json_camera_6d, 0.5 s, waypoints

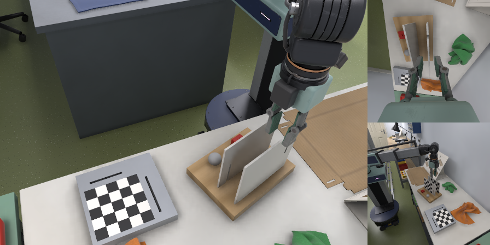R 175 15 572, -3 68 73, 63 58 -51, 27. Camera 615, 3 -68 -73
{"arm": {"position": [0.175, 0.015, 0.572], "rotation": [0.773, -0.449, 0.448, 0.634, 0.579, -0.513], "gripper": 0.027}}

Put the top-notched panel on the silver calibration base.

{"arm": {"position": [0.179, 0.056, 0.623], "rotation": [0.773, -0.449, 0.447, 0.633, 0.579, -0.514], "gripper": 0.027}}
